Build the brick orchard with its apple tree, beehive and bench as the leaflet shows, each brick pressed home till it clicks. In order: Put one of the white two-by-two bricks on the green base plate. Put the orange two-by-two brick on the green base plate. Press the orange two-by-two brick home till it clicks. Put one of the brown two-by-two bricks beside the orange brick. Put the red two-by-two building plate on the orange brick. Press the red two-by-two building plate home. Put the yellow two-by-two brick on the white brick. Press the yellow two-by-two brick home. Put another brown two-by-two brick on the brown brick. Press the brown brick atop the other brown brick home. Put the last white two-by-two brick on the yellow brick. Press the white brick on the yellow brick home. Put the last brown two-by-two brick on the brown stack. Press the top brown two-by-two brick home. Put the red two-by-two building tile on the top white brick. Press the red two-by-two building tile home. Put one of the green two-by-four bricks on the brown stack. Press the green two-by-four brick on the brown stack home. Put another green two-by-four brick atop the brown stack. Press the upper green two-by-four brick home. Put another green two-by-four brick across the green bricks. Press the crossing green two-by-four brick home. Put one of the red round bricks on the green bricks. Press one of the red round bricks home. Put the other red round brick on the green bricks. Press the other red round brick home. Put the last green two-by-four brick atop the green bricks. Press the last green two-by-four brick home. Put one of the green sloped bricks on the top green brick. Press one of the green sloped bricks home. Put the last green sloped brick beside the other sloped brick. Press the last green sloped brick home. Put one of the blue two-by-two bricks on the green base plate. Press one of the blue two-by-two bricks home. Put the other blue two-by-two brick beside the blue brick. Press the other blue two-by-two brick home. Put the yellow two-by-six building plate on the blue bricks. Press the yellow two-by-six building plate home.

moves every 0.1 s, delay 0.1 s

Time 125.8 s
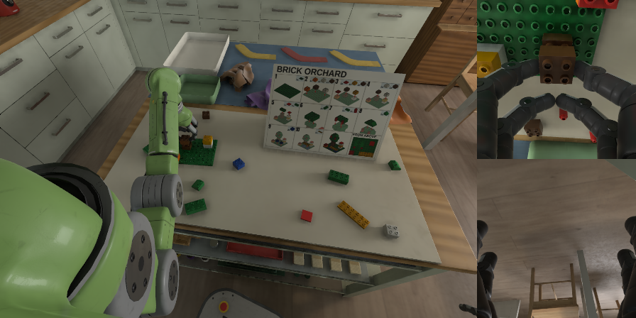C552 R649672241520598494528500596126t518426647i518574647m482574647r482426647e567638226 L451645393502598520400501507027t518521647i518479646m482492642r482507642e456608307 E524552

L500504499
L500503499
L500502499
L500503499
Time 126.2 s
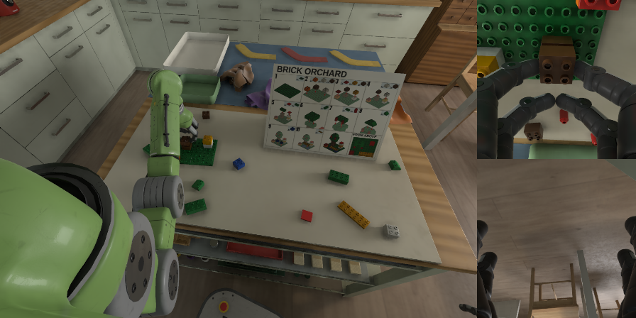C552 R649672241520598494528500596126t518426647i518574647m482574647r482426647e567637226 L451647392501598520400500508027t518521647i518479646m482492642r482507642e456609307 E524552

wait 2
Lt500492497i500511497
Lt500497499i500504499
Lt500501500i500499500m500499500r500501500
Lt500501500i500499500m500498500r500502500
